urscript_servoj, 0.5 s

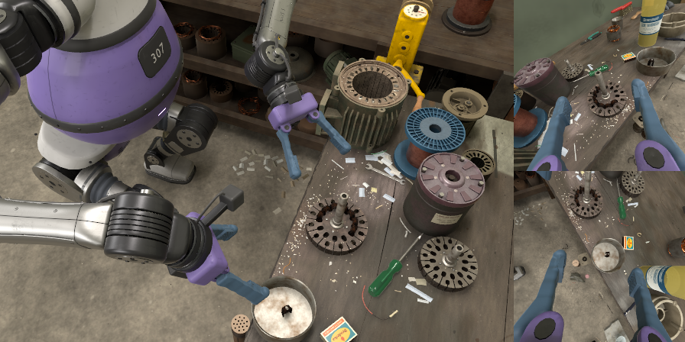R joints 92 71 -84 85 -74 69 -36, 573 -432 178, 41 37 -84, 73 -68 5, 100. L joints 83 1 -95 79 24 -43 72, 617 -172 137, 73 -54 -42, -60 -80 0, 97. Torso joints 14. Camera 705 -683 794, -23 54 -81, 93 38 -1
servoj([1.6080, 1.2411, -1.4679, 1.4822, -1.2864, 1.1995, -0.6265]) # right
rq_move(1) # right
servoj([1.4563, 0.0257, -1.6581, 1.3730, 0.4253, -0.7558, 1.2513]) # left
rq_move(7) # left
set_torso([0.014])

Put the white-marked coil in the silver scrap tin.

servoj([1.4731, 0.1022, -1.6366, 1.5329, 0.4216, -0.8406, 1.2683]) # left
rq_move(0) # left
